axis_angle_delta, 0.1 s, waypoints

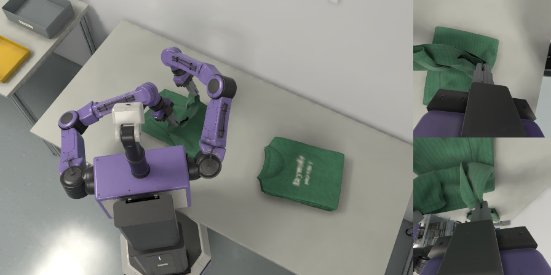R 491 -254 968, -38 -39 -84, 78 -63 -6, 4. L 347 -148 967, -27 -48 -84, -82 56 -6, 4. Base. Camera -557 -136 2582, 45 -8 -89, -16 -99 1

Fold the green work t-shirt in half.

right position: 2.4 2.7 -3.0; rotation: -0.82 0.56 0.07 3.6; gripper: 0.2
left position: 2.4 2.7 -3.0; rotation: -0.77 0.63 0.07 3.7; gripper: 0.2
base: 0.0 0.0 0.0
